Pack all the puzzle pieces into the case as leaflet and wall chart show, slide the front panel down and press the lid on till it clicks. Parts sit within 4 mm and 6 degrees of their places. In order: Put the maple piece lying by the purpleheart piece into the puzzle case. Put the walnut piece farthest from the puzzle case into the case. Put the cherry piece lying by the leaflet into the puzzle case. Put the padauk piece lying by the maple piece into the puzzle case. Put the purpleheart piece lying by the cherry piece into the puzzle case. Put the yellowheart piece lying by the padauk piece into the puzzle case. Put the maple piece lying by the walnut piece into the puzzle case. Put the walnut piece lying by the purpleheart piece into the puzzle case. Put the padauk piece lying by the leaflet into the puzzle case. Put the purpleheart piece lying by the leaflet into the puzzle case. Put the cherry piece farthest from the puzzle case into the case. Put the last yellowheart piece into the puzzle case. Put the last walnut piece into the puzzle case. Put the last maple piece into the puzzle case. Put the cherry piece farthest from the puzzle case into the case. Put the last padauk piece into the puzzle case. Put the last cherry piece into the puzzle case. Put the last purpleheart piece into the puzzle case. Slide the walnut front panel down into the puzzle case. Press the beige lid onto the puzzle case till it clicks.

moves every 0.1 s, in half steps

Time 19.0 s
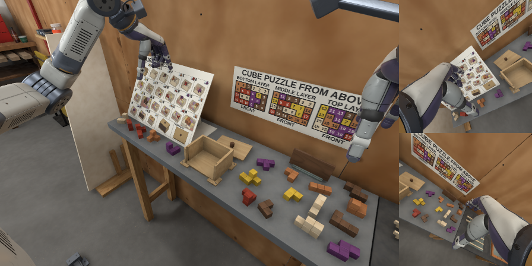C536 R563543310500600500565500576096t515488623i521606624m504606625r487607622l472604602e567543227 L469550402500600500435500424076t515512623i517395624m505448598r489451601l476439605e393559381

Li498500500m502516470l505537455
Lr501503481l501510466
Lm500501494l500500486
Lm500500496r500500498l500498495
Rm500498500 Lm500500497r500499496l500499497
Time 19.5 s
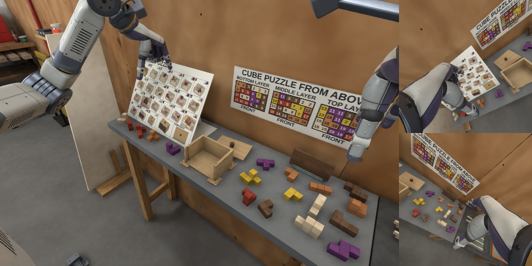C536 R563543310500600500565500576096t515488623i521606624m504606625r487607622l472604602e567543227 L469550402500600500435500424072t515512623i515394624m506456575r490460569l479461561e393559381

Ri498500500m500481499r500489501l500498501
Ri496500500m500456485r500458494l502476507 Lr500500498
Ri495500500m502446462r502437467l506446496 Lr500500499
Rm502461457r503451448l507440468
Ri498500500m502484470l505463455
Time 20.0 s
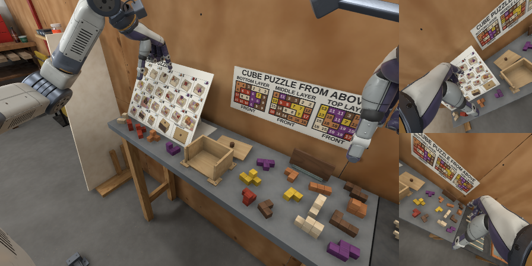C536 R563543310500600500565500576072t515488623i516604624m506545585r490540580l478541585e567543227 L469550402500600500435500424072t515512623i515394624m506456574r490460566l478461560e393559381

Rl501490466
Rm500499494l500500486
Rm500500496r500500498l500502495
Rm500500497r500501496l500501497
R495504503502500503500
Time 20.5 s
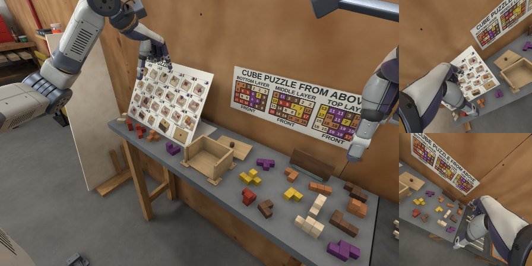C536 R563543310500600500565500576072t515488623i515606624m506544575r490540568l478539560e567543227 L469550402500600500435500424072t515512623i515394624m506456574r490460566l478461560e393559381

R491512508503500508500r500500498
R485520513505500514500r500500499e501510497
R476528519508500521500e499512496
R470532523508500529500e500516493
R462538526510500535500e499516491
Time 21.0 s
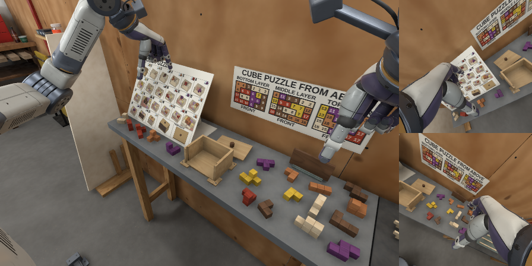C536 R556550315482598506564507577072t515488623i515606624m506544574r490540566l478539560e567546227 L469550402500600500435500424072t515512623i515394624m506456574r490460566l478461560e394559381

R453542527511502541500e499524491
R446544530513506550500e498530490
R441542531512510560500e496530488
R436538530511514568500e496530483
R432536528508518575500e495536482
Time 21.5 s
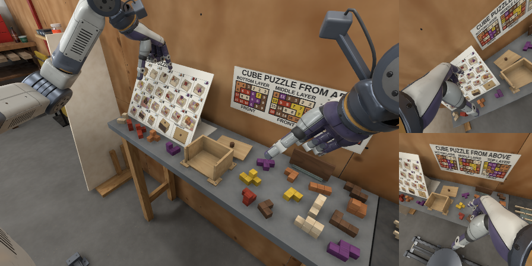C536 R539560324437576518560532573072t515488623i515606624m506544574r490540566l478539560e567553223 L469550402500600500435500424072t515512623i515394624m506456574r490460566l478461560e393559381

R433528527504522583500e494538480
R439520528501528592500e492536479
R449512528498532599500e491534477
R462496533496536600500e491534480
R480474541498538599500e491532487
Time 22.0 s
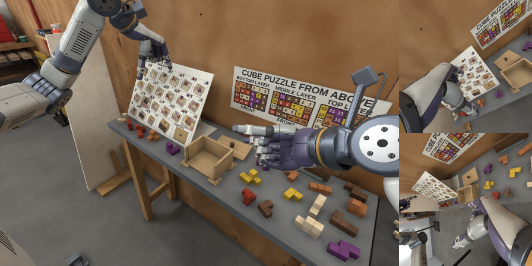C536 R524559333409507541532574559072t515488623i515606624m506544574r490540566l478539560e565563218 L469550401500600500435500424072t515512623i515394624m506456574r490460566l478461560e393559381

R495450549503536593500e493526497
R510436554508536589500e493526505
R528434554508536589500e494522512
R544440550506536593500e494522512
R557452548504536597500e493526517
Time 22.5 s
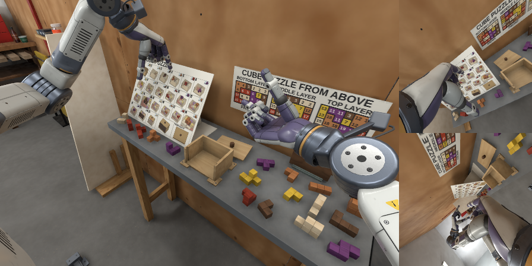C536 R533541347451441564485578560072t515488623i515606624m506544574r490540566l478539560e563569220 L469550402500600500435500424072t515512623i515394624m506456574r490460566l478461560e393559381

R564470546502536598500e493526522
R568490545499534600500e492524527
R571512543496534600500
R572538537494534599500
R569564530491536599500e487528531
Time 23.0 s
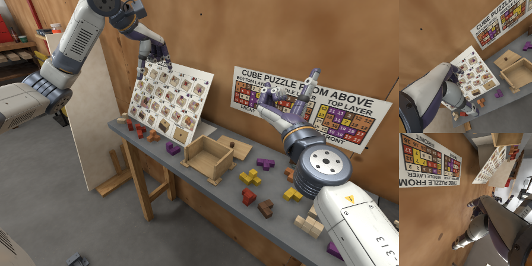C536 R554543358534436569446547570072t515488623i515606624m506544574r490540566l478539560e561574227 L469550402500600500435500424072t515512623i515394624m506456574r490460566l478461560e393559381

R565588523488538598500e486530532
R555608516483540595500
R538624505481540591500
R523634494477542589500e484524530
R506642481473544584500e486518529
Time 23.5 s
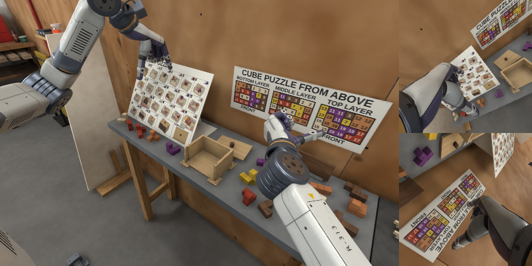C536 R568577359586500550450514586072t515488623i515606624m506544574r490540566l478539560e557582235 L469550402500600500435500424072t515512623i515394624m506456574r490460566l478461560e393559381

R498640465471546581500e488514525
R506620449474544579500e492512510
R528578439482542576500e502500489
R543540436490538570500e511488473
R541518440496534564500
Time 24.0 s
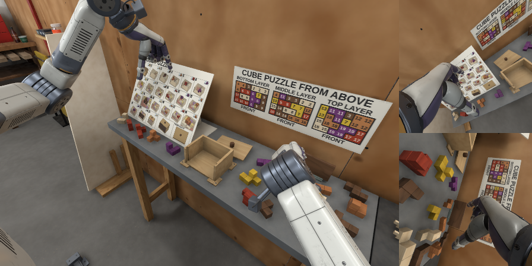C536 R573602343576564514478504598072t515488623i515606624m506544574r490540566l478539560e556583235 L469550402500600500435500424072t515512623i515394624m506456574r490460566l478461560e393559381

R533508443499530559500
R522502448500528556500
R513496452499524552500
R508492455501522548500
R504488461502520545500e509482472
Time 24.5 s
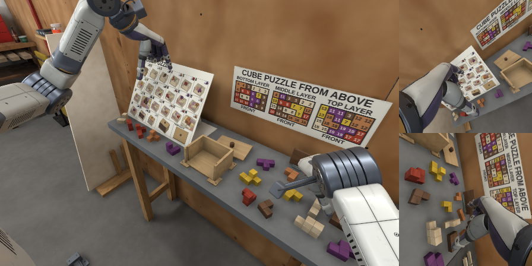C536 R576603330539592501501498600072t515488623i515606624m506544574r490540566l478539560e558580227 L469550402500600500435500424072t515512623i515394624m506456574r490460566l478461560e393559381

R501484463501518540500
R498480470501516536500
R496482473500512532500
R496482476502510528500
R496484481502508523500
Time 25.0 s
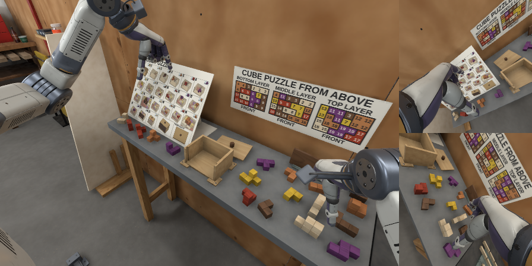C536 R574598322510599500514499599072t515488623i515606624m506544574r490540566l478539560e560577221 L469550402500600500435500424072t515512623i515394624m506456574r490460566l478461560e393559381

R496484483501508519500
R498486487500506514500
R499490491500504510500
hold
R500498500501500502500
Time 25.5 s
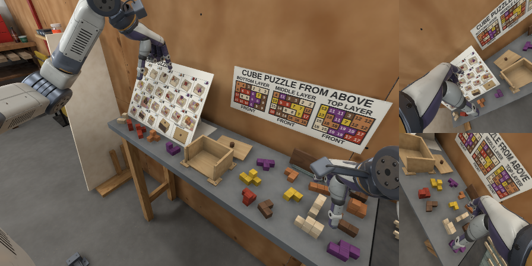C536 R573596320500600500518500598072t515488623i515606624m506544574r490540566l478539560e560576220 L469550402500600500435500424072t515512623i515394624m506456574r490460566l478461560e393559381

hold
hold
R497512499497512495500t500510502i500490502
R496524501493526490500t500512502i500489502
R495532503493536486500t500513501i500486501
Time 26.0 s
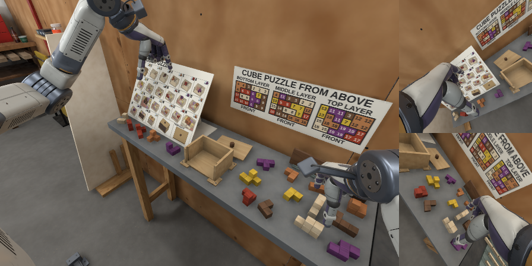C536 R572599320505600497529502596056t515498625i515595626m506544574r490540566l478539560e560577220 L469550401500600500435500424072t515512623i515394624m506456574r490460566l478461560e393559381

R497534502490544482500t500510500i500489500
R497536502489548481500t500509499i500490499
R497534502491546480500t500509500i500490500
R498532504492540481500t500510500i500488500
R498532504493534486500t500511500i500488500
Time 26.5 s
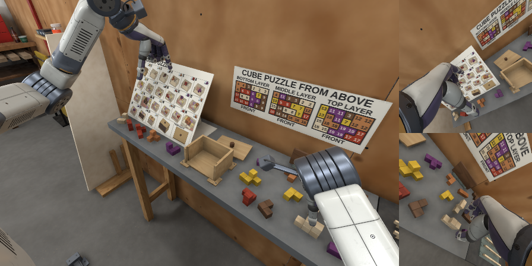C536 R572607320517597485564501577032t515513625i515577626m506544574r490540566l478539560e558582227 L469550402500600500435500424072t515512623i515394624m506456574r490460566l478461560e393559381

R498534501494520492500t500509500i500495500
R500534500t500498500i500498500
R500522500499502498500t500506499i500489498m500500499r500500499l501500499
Rt500504500i500498500m500499500r499500500l501500500
Rt500505500m500500501r499500500
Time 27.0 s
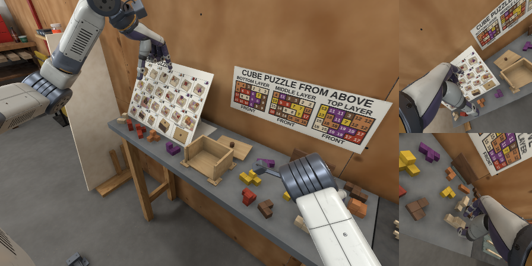C536 R572613320519597482569500572019t515522624i516569625m506543574r490540566l479539560e556585230 L469550401500600500435500424072t515512623i515394624m506456574r490460566l478461560e393559381

Rm500500501r500500501
R500504500
R502520499
R502540499t500506500i500495500
R500546500r500500499e496510491
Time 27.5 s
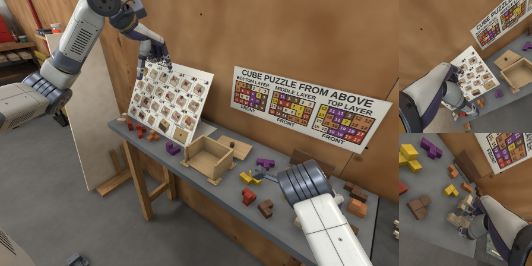C536 R572618320519597482569500572016t515525625i516569626m506543575r490540567l479539560e555586229 L469550401500600500435500424072t515512623i515394624m506456574r490460566l478461560e393559381

R500538500502500499500t500506500i500495500
R500522500t500505500i500495500
Rt500505500i500495500
Rt500505500i500494500
Rt500501499i500498499
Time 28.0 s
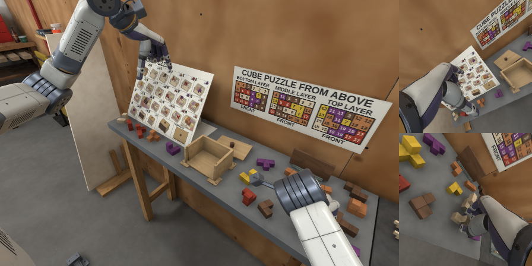C536 R572622320519597482569500572007t515531625i515563626m506543575r490540566l479539560e555587228 L469550401500600500435500424072t515512623i515394624m506456574r490460566l478461560e393559381

Rt500505498i500494498m500500499r500500499l500500499
Rt500507498i501493498m500500497r500500497l500500497
R500496500
R500476500m500500497r500500497l501500497
R496454505m500500497r500500497
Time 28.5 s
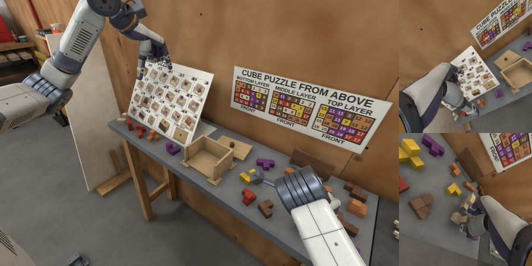C536 R572619320519597483569499572006t515531624i516562626m506544571r490540562l479539556e555587228 L469550402500600500435500424072t515512623i515394624m506456574r490460566l478461560e393559381

R475442524m500500497l501501498
R450446547m500500497r500501497l500500498
R427458567498498501500
R417468580m500500497l500501498
R412474583500498500500e471494603
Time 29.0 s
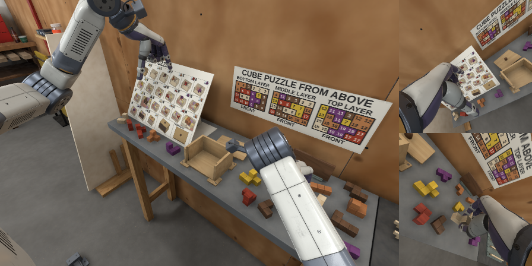C536 R556608335519597482568500573006t515532624i516562626m506544567r490541559l479540553e553586246 L469550402500600500435500424072t515512623i515394624m506456574r490460566l478461560e393559381

R412478583499496498500t501507498r500501499
R412478583500496500500
R412478583500496500500
R411478582e453474594
R412478580500496500500e457458588
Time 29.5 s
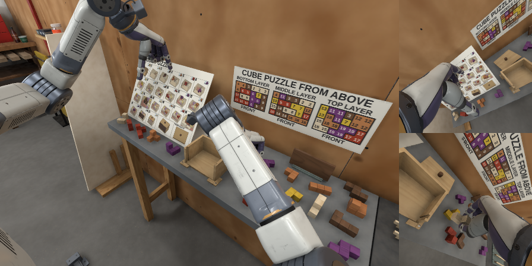C536 R533602357520596483566500575006t515532624i516562626m506544566r490542558l479541553e541582272 L469550402500600500435500424072t515512623i515394624m506456574r490460566l478461560e393559381

R417478577e452458582
R420480575e442468574
R431486565503498501500e441476565
R443496552e457474547
R466512531e481476525
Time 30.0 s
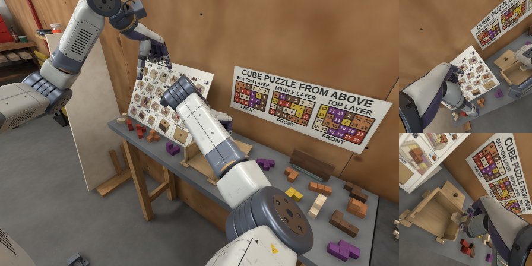C536 R515599373520597483565500576006t515532624i516562626m506544566r490542558l479541553e528573290 L468550402500600500435500424072t515512623i515394624m506456574r490460566l478461560e393559381

R487524514e498484508
R498520504e506494498
R500510500500500500500
hold
hold
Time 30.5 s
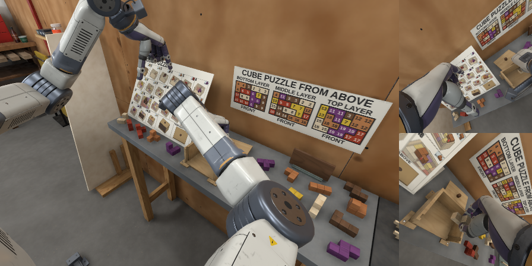C536 R514602374520597483565500576006t515532624i516562626m506544566r490542558l479541553e528571291 L469550402500600500435500424072t515512623i515394624m506456574r490460566l478461560e393559381

R500500500499502496500
R500504500500504490500e497486509
R500506500
R500510500501502497500e505484504
R500522500e506488501
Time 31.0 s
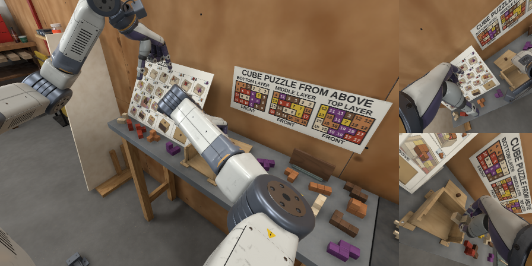C536 R514604374524596483566497575006t515532624i516562626m506544566r490542558l479541553e528569292 L469550402500600500435500424072t515512623i515394624m506456574r490460566l478461560e393559381

R500530500e506490501
R500536500e503500498
R500538500e502502499
R500538500e502500499
R500536500
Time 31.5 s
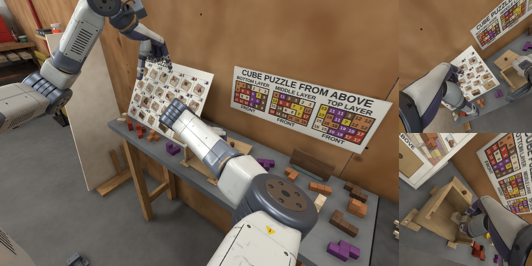C536 R514614374524596483566497575006t515532624i516562626m506544566r490542558l479541553e529568292 L469550402500600500435500424072t515512623i515394624m506456574r490460566l478461560e393559381

R500536500
R500536500
R500524500e498502501
R500514500
R503506498
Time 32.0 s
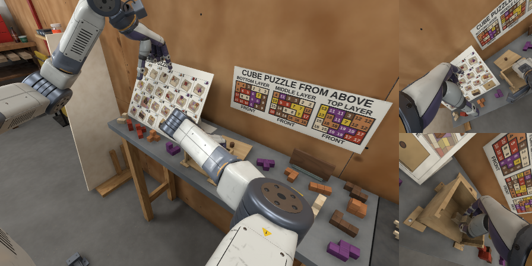C536 R515620374524596483566497575006t515532624i516562626m506544566r490542558l479541553e528570292 L469550402500600500435500424072t515512623i515394624m506456574r490460566l478461560e393559381

hold
hold
R502502499
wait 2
R502500499
R503500498
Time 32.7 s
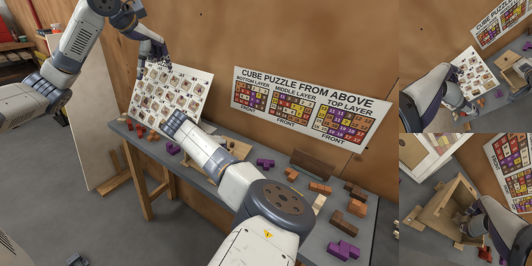C536 R515620374524596483566497575006t515532624i516562626m506544566r490542558l479541553e529570291 L469550402500600500435500424072t515512623i515394624m506456574r490460566l478461560e393559381

hold
Rt501504499i501495498
Rt500501500i500498500
Rt500499500i500501500
R500498500t500497500i500503500
R500496500t500496500i500505500
R500478500
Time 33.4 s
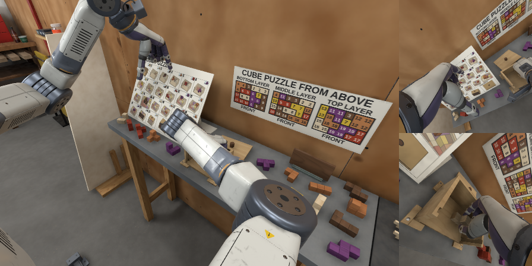C536 R515620374524596483566497575012t515528624i516567626m506544566r490542558l479541553e529570291 L469550402500600500435500424072t515512623i515394624m506456574r490460566l478461560e393559381

R500456500i499502500m500500502r500500502l500499502
R499434498l500498503
R497424495499496498500m500500502r500497504
R492440488494486492500m500500502r500498504l501499503
R489464484489474488500m500500502l500500502
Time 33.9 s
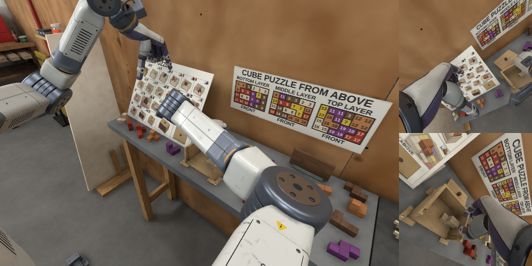C536 R514604372529594483561496579014t515527624i515568626m506543569r491539563l479539557e532563291 L469550401500600500435500424072t515512623i515394624m506456574r490460566l478461560e393559381

R484490477487464485500m500500502r500500502l500500502
R483506475486456483500t499505500i500493500m500500505r500501503l500500502
R484520477485452481500m500500505e521492485
R488528486485454481500t500505500i501493500e518490487
R492534491485454481500t500505500i501494500
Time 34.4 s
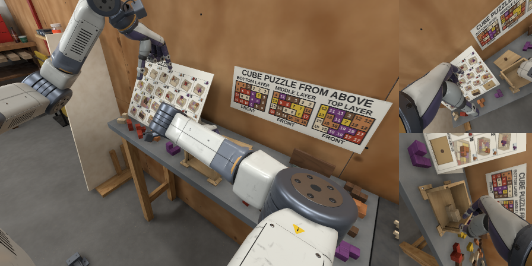C536 R511607367550586486525501597005t515532624i516561626m506543574r491540566l479539559e537561288 L469550401500600500435500424072t515512623i515394624m506456574r490460566l478461560e393559381

R494536495485452481500t500504500
R497538495484452480500t500501500i500496499
R497538495486454480500t501506498i501493497m500500498r500500498l500501499
R497540495487456482500t500502500i500500499m499500500r499500500l500501500
R498540497487460485500i500502501m500500501l500500501e510498490
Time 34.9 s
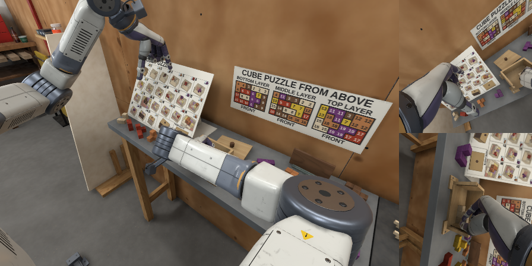C536 R511617367567574501485513598000t515538624i516555624m506543574r490540566l478539559e540561285 L469550401500600500435500424072t515512623i515394624m506456574r490460566l478461560e393559381

R499536498489470488500m500500501r500500501e503498498
R500532500494480492500e502500499
R500520500e502506496
Re502504496
hold
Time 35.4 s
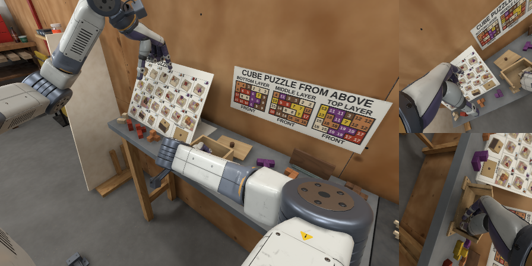C536 R511622367571571506473518595000t515537625i516557626m506543574r490540566l478539560e541561284 L469550402500600500435500424072t515512623i515394624m506456574r490460566l478461560e393559381

hold
R502500499
R506500501
R511500509
R516500516
R516500520
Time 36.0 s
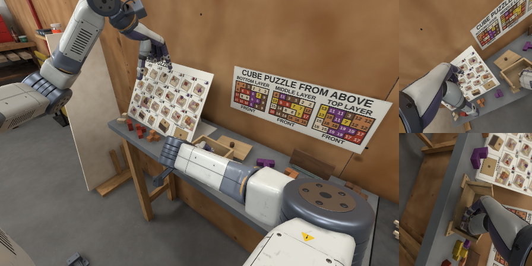C536 R513622368570571506474518595000t515537625i516557626m506543574r490540566l478539560e541561284 L469550401500600500435500424072t515512623i515394624m506456574r490460566l478461560e393559381

R518500522
R518498522
R518498522
R516500520
R511502516
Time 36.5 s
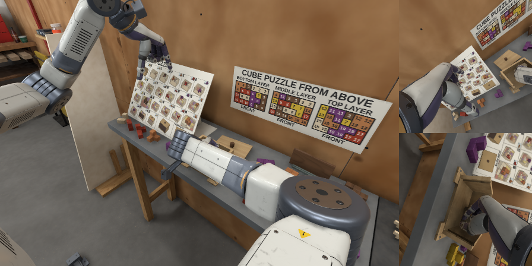C536 R518622374570571506474518595000t515537625i516557626m506543574r490540566l478539560e540561285 L469550402500600500435500424072t515512623i515394624m506456574r490460566l478461560e393559381

R508500509
R502500503
R499500498
R495496493i499501500
R493478490
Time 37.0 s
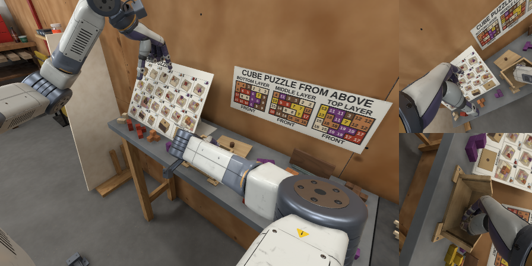C536 R518622374570571506474518595000t515537625i516557626m506543574r490540566l478539560e540561285 L469550402500600500435500424072t515512623i515394624m506456574r490460566l478461560e393559381

R493456490e510472498
R492446491e508464502
R492450491
R494470495
hold
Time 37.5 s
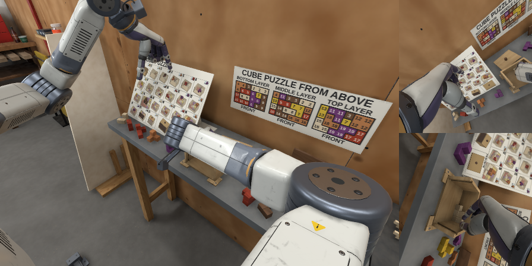C536 R516611372570571506474518595000t515537625i516557626m506543574r490540566l478539560e542555285 L469550401500600500435500424072t515512623i515394624m506456574r490460566l478461560e393559381

hold
hold
R504476499
R512456496500498500500
R544458486500494500500
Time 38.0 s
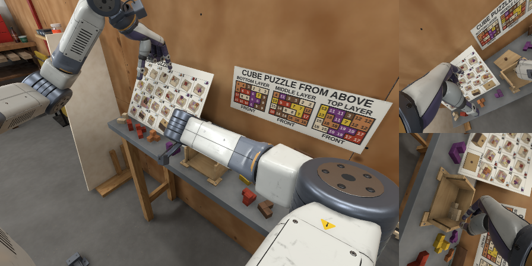C536 R518605372570571507472518594000t515537625i516557626m506543574r490540566l478539560e543552284 L468550402500600500435500424072t515512623i515394624m506456574r490460566l478461560e393559381

R579476474501490502500t500495500i499505500
R606494468504488502500t500483500i499517500e563490419
R617506465505486504500t500477500i499523500e563492408
R620510463505484504500e558492401
R617510462507480503500
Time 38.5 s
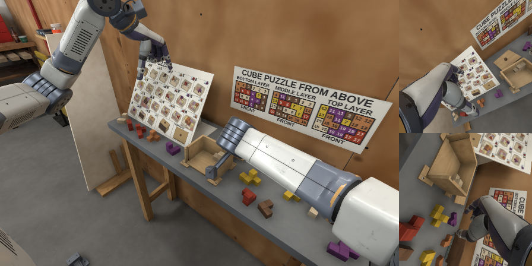C536 R546605364567572518460514591032t515515625i515580626m506543574r490540566l478539560e558549264 L469550401500600500435500424072t515512623i515394624m506456574r490460566l478461560e393560381

R620510463507480503500
R620512463507480503500
R620512463505478504500t500499500
R616510463505478504500e515470438
R600506469507482503500e510466462
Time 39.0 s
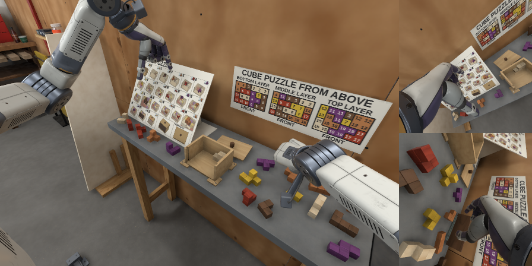C536 R577608354560572534444508582035t515512625i515581626m506543574r490540566l478539560e566546242 L469550402500600500435500424072t515512623i515394624m506456574r490460566l478461560e393559381

R587506474506486501500e506476474
R579508477504488502500e503510473
R578504480504488502500e501552470
R581508476504486502500
R587510471504486502500
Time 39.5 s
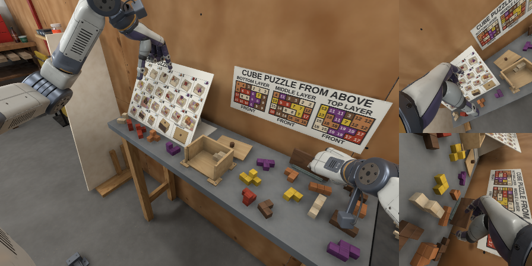C536 R598609349554572544435503576035t515512625i515581626m506543574r490540566l478539560e566552235 L469550401500600500435500424072t515512623i515394624m506456574r490460566l478461560e393559381

R597508472504486502500
R600512472503486501500
R588518476504488499500
R568526479504492499500
R540532487502496499500
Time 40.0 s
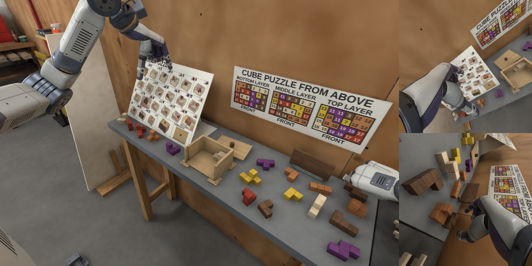C536 R619614342548571551427500569035t515512625i515581626m506543574r490540566l478539560e563564242 L469550402500600500435500424072t515512623i515394624m506456574r490460566l478461560e393559381

R515534494
R503522501
hold
R500500500500500500500
hold
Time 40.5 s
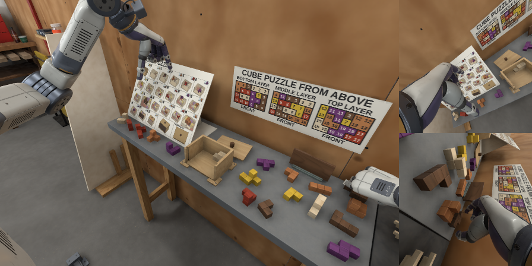C536 R620618342548571551427500568035t515512625i515581626m506543574r490540566l478539560e562566245 L469550402500600500435500424072t515512623i515394624m506456574r490460566l478461560e393559381

hold
R500512500
R500526500t500505500i500495500
R500532500
R500526500t500505500i500495500
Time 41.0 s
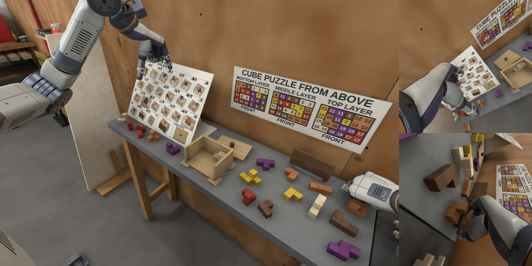C536 R620623342548571551427500569029t515516625i515577626m506543574r490540566l478539560e561568247 L469550402500600500435500424072t515512623i515394624m506456574r490460566l478461560e393559381

Rt500504500i500494500
R500504500t500504500i500494500
Rt500504500i500494500
Rt500505500
Rt500503499i500495499r500500499l501500499
Rt501506499i501492498m500500497r500500497l501500498
R500496500l501500497 L503502498t500495501i500505501
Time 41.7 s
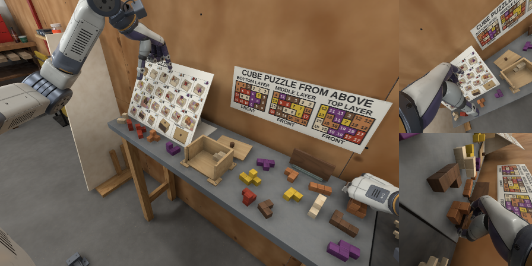C536 R620624342548571551427500569022t515520624i515571626m506543573r490540565l479539559e560569248 L469550402500600500435500424072t515512623i515394624m506456574r490460566l478461560e393559381

R500474500t501508499i501492499m500500497r500500497 L521506485500506500500t500488502i500511502e501488502
R498454501500502500500m500500497r500500497l500500497 L544514472498512501500t500486501i500513501e501476504
R488448504497512507500m500500497r500500497 L567520456497520502500t500488500i500513500e525476505
R476458504495522518500 L583528445496526505500t500490500i500511500e552494501
R464466508494532526500t500508499m500500497r500501498l500501498 L598532437496534505500t500488500i500512500
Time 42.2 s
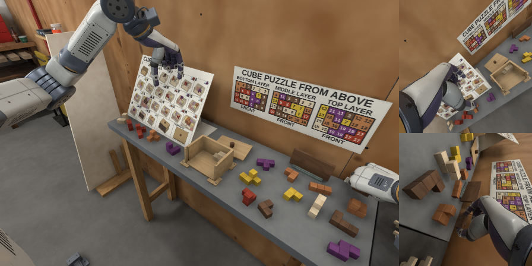C536 R618614342549574546433498574022t515520625i515570626m506543568r490540561l479539555e563564242 L481554393498600498426497433045t515495625i515413625m506456574r490460566l478461560e399556382

R455472509491540533500 L605536434495542506500t500487500i500512500
R449474511491544536500e514444481 L607536430493546505500t500490500i500512500
R451476510491546536500m500501499r499501498l500501499e512438496 L606534431493548505500t500491500i500505500
R455480509491546536500e507442507 L606534431493548505500t500498500i500504500
R458484510492546537500 L606534431493546505500t500497500
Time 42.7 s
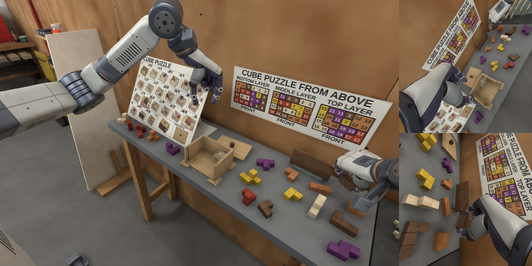C536 R605608344537590522468490594022t515520625i515570626m506544566r490542558l478541553e566550238 L509564375490599495406489468023t515480625i516427626m506456574r490460566l478461560e422558378

R460486509490548538500 L606536431496542505500t500498499i500505499l501500499
R461486507489548537500 L598534434496538505500t501489498i501512498m500500497r500500498l501500498
R462484509489548537500 L587528442497532502500t500496499i500503499m500500499r500500499l501500500
R462486509489546537500e494466526 L570522454496522501500t499502501i499496501m500500501r500500501l500500501
R466486507490546538500e494468526 L552518466498514501500t499505501r500500501l500500501
